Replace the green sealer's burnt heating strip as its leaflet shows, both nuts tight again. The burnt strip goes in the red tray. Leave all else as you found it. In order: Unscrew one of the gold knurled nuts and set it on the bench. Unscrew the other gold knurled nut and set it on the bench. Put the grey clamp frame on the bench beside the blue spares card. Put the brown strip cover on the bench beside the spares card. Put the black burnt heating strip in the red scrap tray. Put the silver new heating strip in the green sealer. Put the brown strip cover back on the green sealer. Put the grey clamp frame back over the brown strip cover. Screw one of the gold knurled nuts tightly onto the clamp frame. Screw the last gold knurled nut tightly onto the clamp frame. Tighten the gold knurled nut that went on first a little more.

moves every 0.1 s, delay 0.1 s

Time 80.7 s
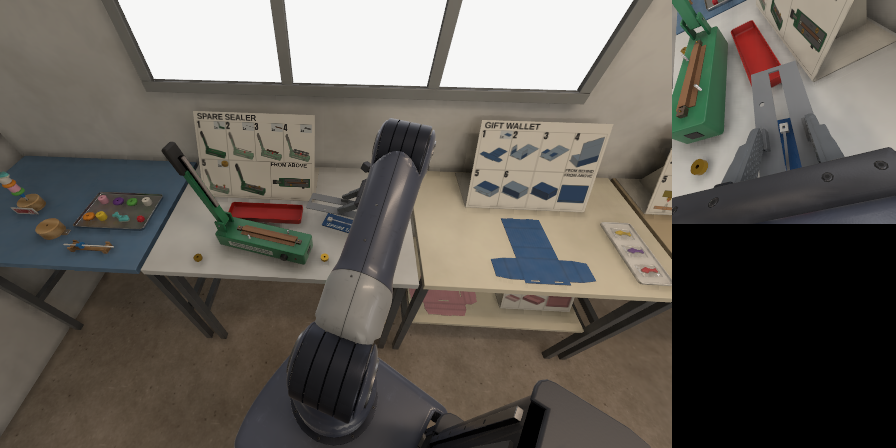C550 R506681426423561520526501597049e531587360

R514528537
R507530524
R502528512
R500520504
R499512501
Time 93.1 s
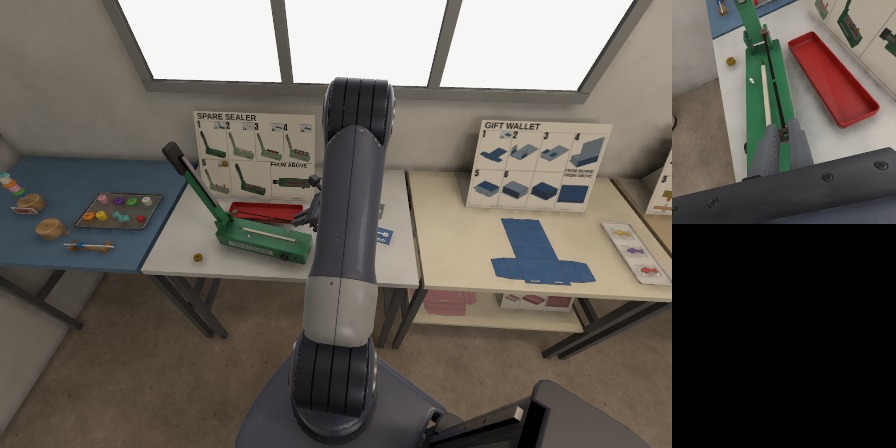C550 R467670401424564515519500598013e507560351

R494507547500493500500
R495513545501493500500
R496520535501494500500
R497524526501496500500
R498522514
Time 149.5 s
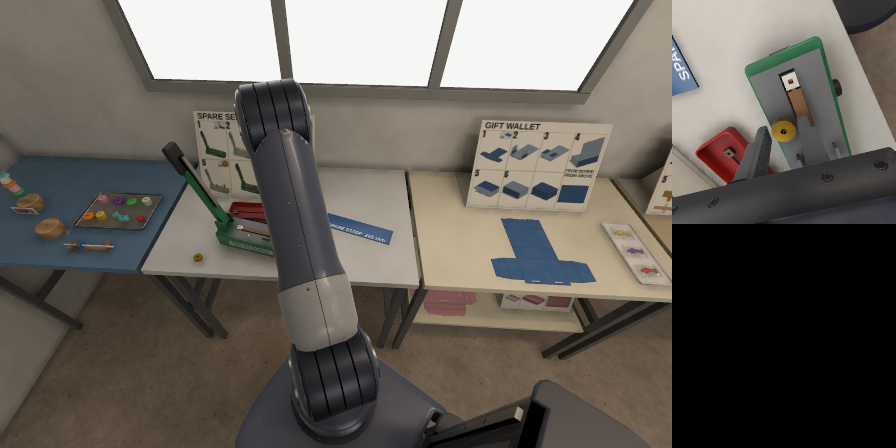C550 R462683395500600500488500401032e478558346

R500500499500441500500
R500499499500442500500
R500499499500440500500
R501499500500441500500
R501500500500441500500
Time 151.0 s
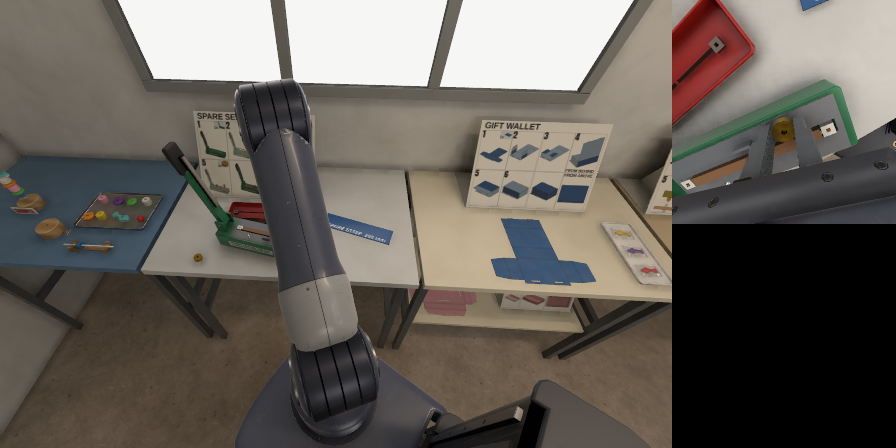C550 R462683395500600500581500441024e478558346

R500499499500559500500
R500499499500559500500
R500499499500559500500
R500499500500558500500
R500499500500558500500
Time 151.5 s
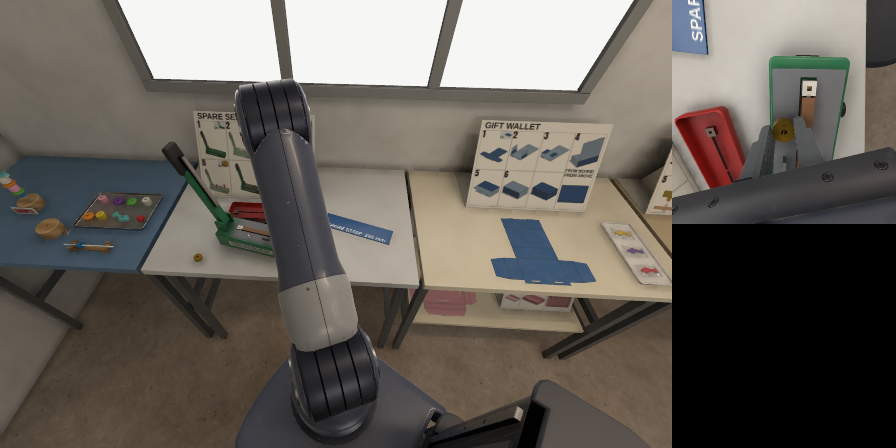C550 R462683395500600500483500401024e478558346

R500499500501559500500
R500499500501559500500
R500499500500559500500
R500499500500560500500
R500499500500559500500
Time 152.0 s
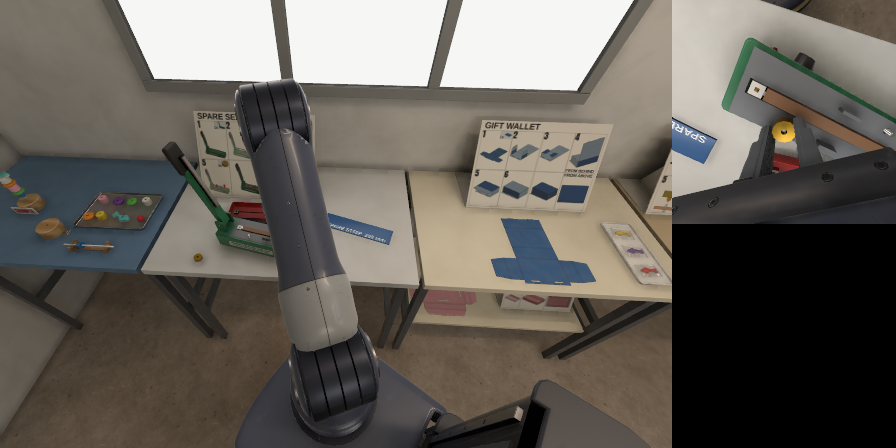C550 R462683395500600499404500472024e478558346

R500499500501559500500
R500499500501559500500
R500499500500559500500
R500499500500560500500
R500499500500560500500
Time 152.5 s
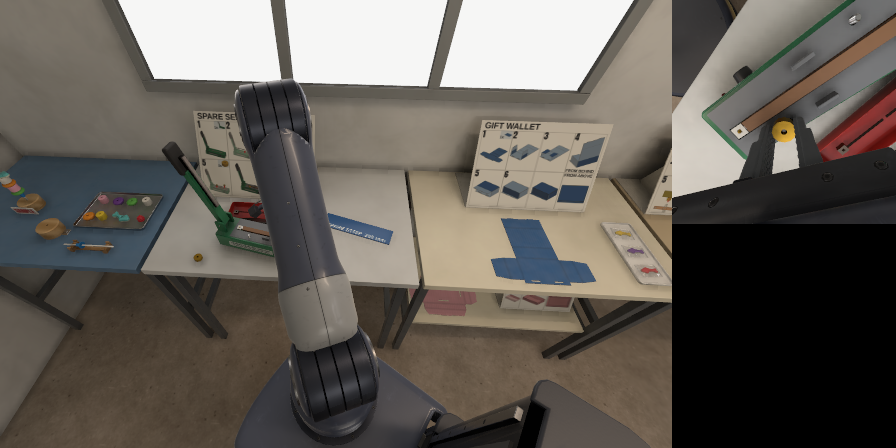C550 R462683395500600500423500564024e478558346

R500499500500560500500
R500499500500559500500
R500498500500560500500
R500498500500559500500
R500498499500559500500
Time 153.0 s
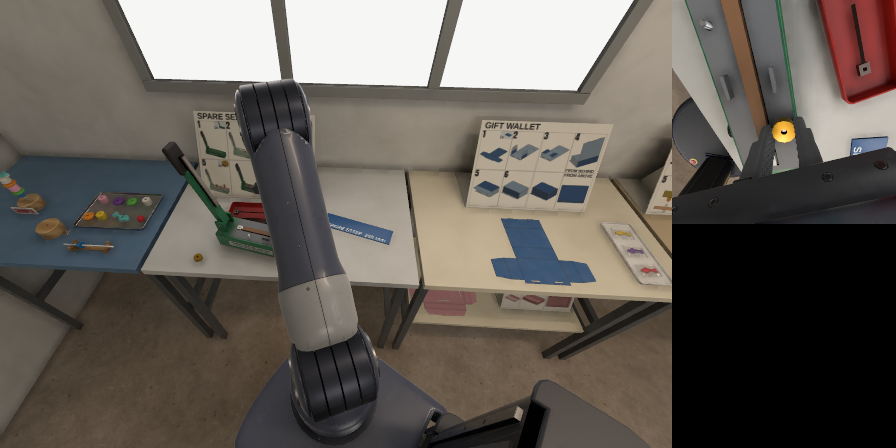C550 R461683395500600500535500594024e478558346

R500498499500556500500
R500498499500534500500
R500498499500513500515
R500498499500502500508
hold
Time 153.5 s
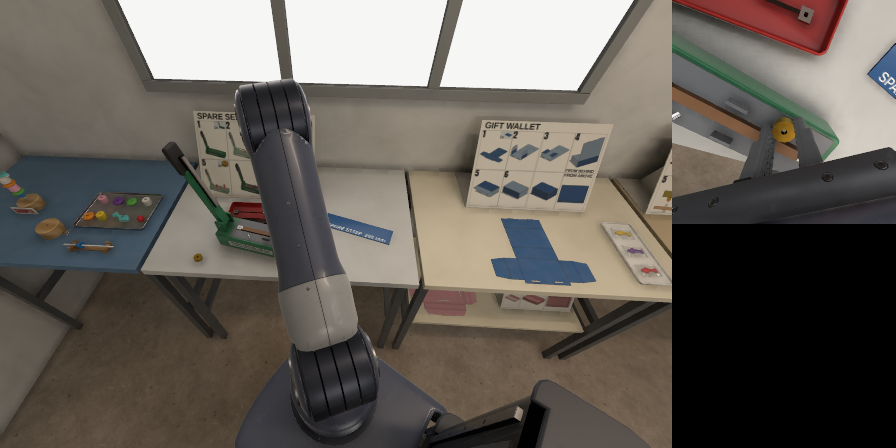C550 R461683395500600500584500554029e478558346

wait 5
R501500499
hold
hold
hold
R499490499500497500500
R495481498500492500500
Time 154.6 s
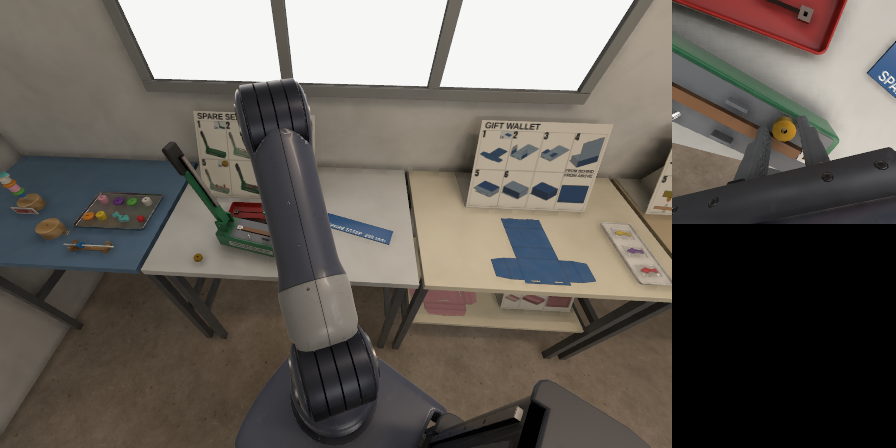C550 R461681395500600500583500555032e478557345

R483480493501476500500
R471485487500459500510
R463490485500448500500
R461494485500445500500
R460497484500443500500
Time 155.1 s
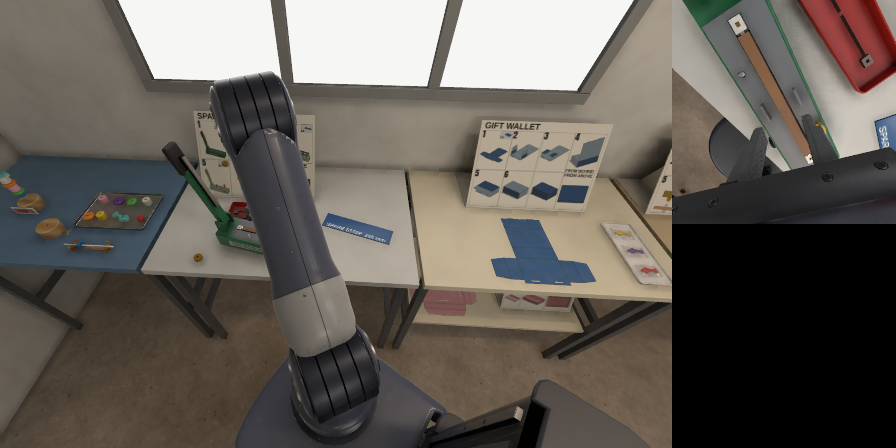C550 R446674389500600500523500597042e471553338

R461499484500444500500
R461500485500444500500
R460500485499443500500
R461502487499444500500
R460504488500443501500
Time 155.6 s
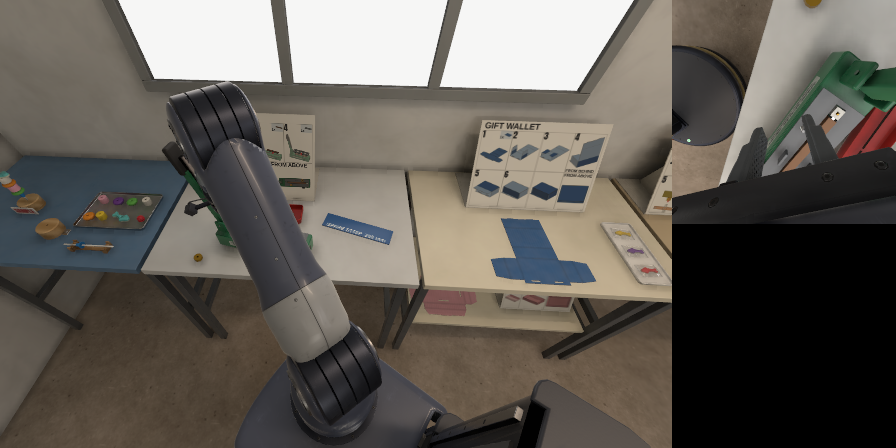C550 R424674381501600500426501567042e459555334

R460505490500443501500
R459507493500443500500
R459511497500444500500
R459515501500444500500
R462519504500449500500
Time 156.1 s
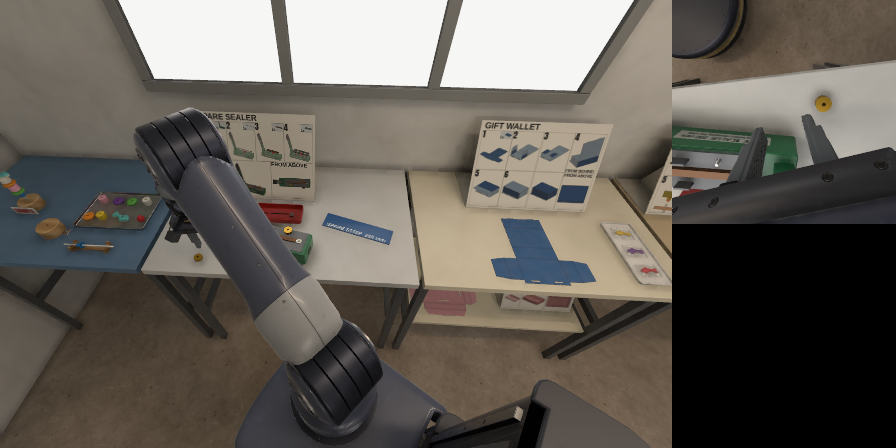C550 R402680378501600500405501468042e447565334

R465522505500454500500
R477520504500469501500
R489515502500484501500
R496508501
R500502500500499500500
